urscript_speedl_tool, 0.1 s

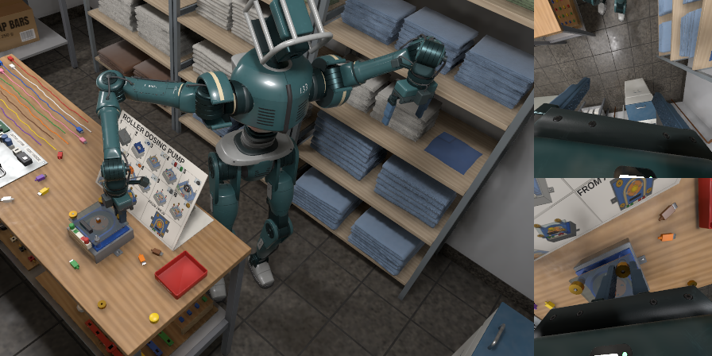R -317 1230 947, -1 100 -1, 61 -1 -80, 24. L 498 815 1063, 0 100 0, 91 0 41, 110. Base. Camera 2206, 9 72 69, 99 -12 0

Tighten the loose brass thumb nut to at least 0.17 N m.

speedl(in_tool([-0.001, 0.004, 0.000, -0.02, -0.02, 2.19]), a=5) # right
rq_move(223) # right
speedl(in_tool([0.000, 0.000, 0.000, 0.00, 0.00, 0.00]), a=5) # left
rq_move(0) # left
set_base([0.000, 0.000, 0.00])
